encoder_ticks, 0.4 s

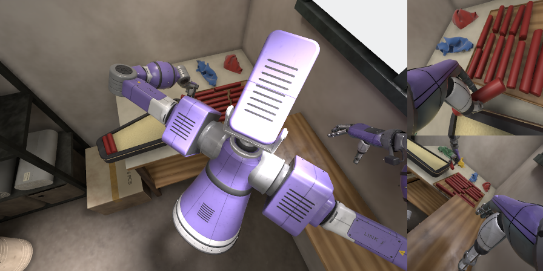R joints 69 93 -16 124 125 -79 -24, 331 -270 372, -1 0 -100, 47 88 0, 96, tips 15 -12 123, 21 106 124, 4 106 125, -13 107 122. L joints 61 105 -63 120 72 -45 42, 340 445 125, -25 -6 -97, -94 -23 25, 11, tips 15 -29 125, 15 -64 126, 7 -45 63, -10 -43 55. Torso joints 453. Base. Camera -229 -63 1006, 41 30 -86, 60 -80 0
2833,3109,1868,3464,3474,1147,1780,96,15,-12,123,21,106,124,4,106,125,-13,107,122,2739,3243,1333,3414,2862,1535,2529,11,15,-29,125,15,-64,126,7,-45,63,-10,-43,55,453,0,0,2048

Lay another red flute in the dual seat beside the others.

2831,3112,1864,3466,3473,1152,1777,96,15,-12,123,21,106,124,4,106,125,-13,107,122,2737,3397,1195,3395,3116,1687,2119,0,16,-40,122,17,-54,123,7,-45,63,-10,-43,55,455,0,0,2048
